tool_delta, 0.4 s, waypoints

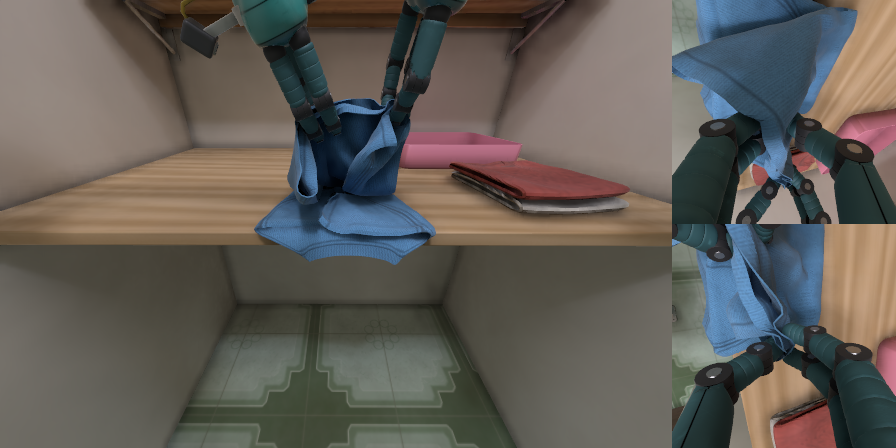R 76 6 314, -14 94 30, 5 -30 95, 0, tips 0 -7 147, 12 7 148, -12 5 148. L -15 23 302, 35 86 36, -14 -34 93, 0, tips 0 7 147, 12 -5 148, -12 -6 148. Base. Head 2 28. Camera 951, 0 47 88, 100 0 0

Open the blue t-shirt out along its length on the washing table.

R499507498503504502500t500513495i500491496m500490496 L499519488509507504501t500487494i500511495m500510495 B500500500 E500500
